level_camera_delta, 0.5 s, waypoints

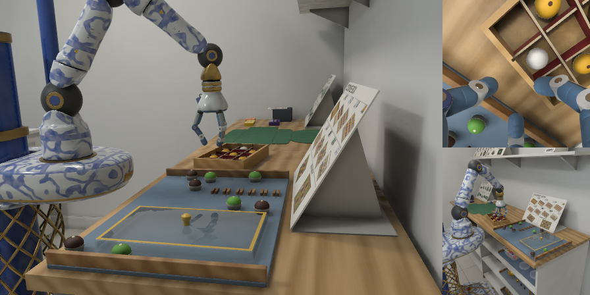R -28 207 1180, 1 100 0, 100 -1 -2, 43, tips 0 -30 147, 25 15 147, -26 15 147. Base. Camera 307, -1 19 98, 100 4 0

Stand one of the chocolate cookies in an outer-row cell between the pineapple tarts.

R452501417500566501501t500500500i500500500m500500500 B500500500
